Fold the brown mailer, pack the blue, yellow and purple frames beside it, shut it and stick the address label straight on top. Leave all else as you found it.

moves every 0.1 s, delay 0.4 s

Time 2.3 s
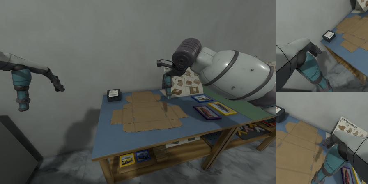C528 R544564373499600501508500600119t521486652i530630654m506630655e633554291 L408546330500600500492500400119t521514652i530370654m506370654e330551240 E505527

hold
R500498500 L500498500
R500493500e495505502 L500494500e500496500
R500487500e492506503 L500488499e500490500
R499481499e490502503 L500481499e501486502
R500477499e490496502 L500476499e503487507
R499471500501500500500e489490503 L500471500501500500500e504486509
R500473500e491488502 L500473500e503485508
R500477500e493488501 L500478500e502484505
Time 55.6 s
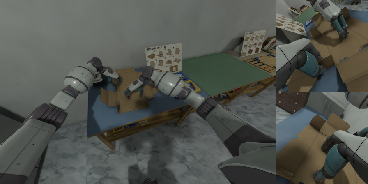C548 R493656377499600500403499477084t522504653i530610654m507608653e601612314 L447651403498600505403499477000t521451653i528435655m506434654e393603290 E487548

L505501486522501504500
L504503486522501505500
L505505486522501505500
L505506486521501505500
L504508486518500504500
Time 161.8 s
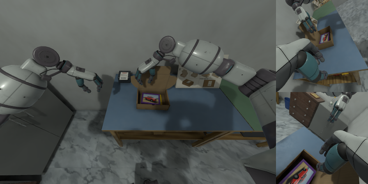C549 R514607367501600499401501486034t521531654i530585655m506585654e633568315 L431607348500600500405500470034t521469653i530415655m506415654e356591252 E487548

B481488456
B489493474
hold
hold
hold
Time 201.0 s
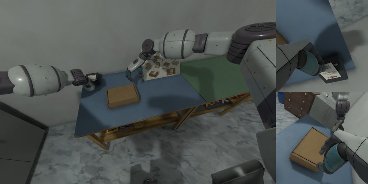C549 R494620389500600500404500472030t522533653i529583654m506583654e605536337 L394638404474531591472407524000t521449653i525436655m509445579e357540278 E487548

L525479487499500500500
L538487482
L548493479498499500500
L553497477
L553496478498500499500e513496516
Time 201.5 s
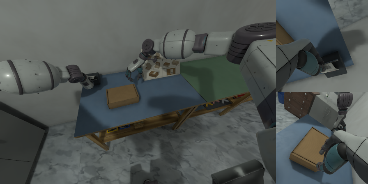C549 R494620389500600500404500472030t522533653i529583654m506583654e605536337 L398628400474531592472407524000t521449653i525436655m509445579e355533275 E487548

L553497477498500499500
L553496476498500499500
L554498475497499500500
L553497477
L554497477498500499500e524498525
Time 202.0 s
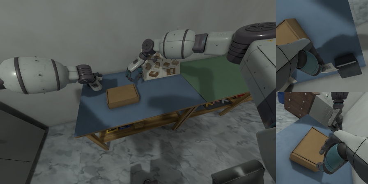C549 R494620389500600500404500472030t522533653i529583654m506583654e605536337 L422624388474534590471408526000t521449653i525436655m509445579e360532281 E487548

L553497477498500499500
L553496477498500499500
L551497478498499499500
L544502480
L535505484498500500500e525503519
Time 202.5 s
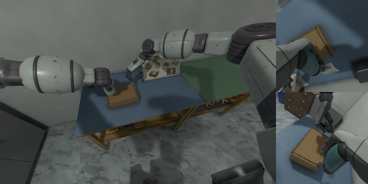C549 R494620389500600500404500472030t522533653i529583654m506583654e605536337 L450623376474538589470409529000t521449653i525436655m509445579e371532292 E487548

L521507491
L510506496
hold
R499500500
L500500500
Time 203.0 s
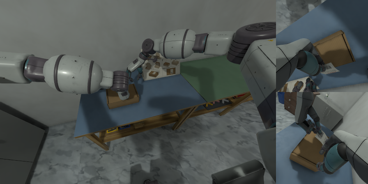C549 R494620389500600500404500472030t522533653i529583654m506583654e605536337 L472623366474540588469410532000t521449653i525436655m509445579e384533303 E487548

hold
L500501500t507466485
hold
hold
hold
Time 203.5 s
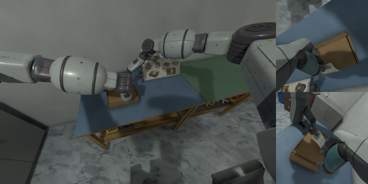C549 R494620389500600500404500472030t522533653i529583654m506583654e605536337 L473625366474541587469411532000t521449653i525436655m509445579e384534303 E487548

hold
R493501498 L500502499500500499500
R485503496e489498505 L500505499499500498500
R470506492e479499509 L500508500498500497500
R460508490e472500511 L500511500498499496500
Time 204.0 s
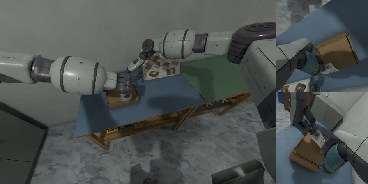C549 R494620389500600500404500472030t522533653i529583654m506583654e605536337 L473625366474541587469411532000t521449653i525435655m509445579e384534303 E487548

R457511489500499500500e470504511 L500513500498499496500
R462512490e471503510 L501514498498500497500
R472512492 L501514497
R480511494 L502513496499500499500
R486513496 L502513496
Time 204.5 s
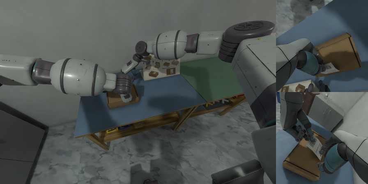C549 R479623386500600500404500471030t522533653i529583654m506583654e594536341 L474629365475544586464413534000t521449653i525435655m509445579e383538302 E487548

R489515497 L502512496
R493516498 L501511497
R496517499 L500509498
R499516500e496507501 L500505499
R500514499
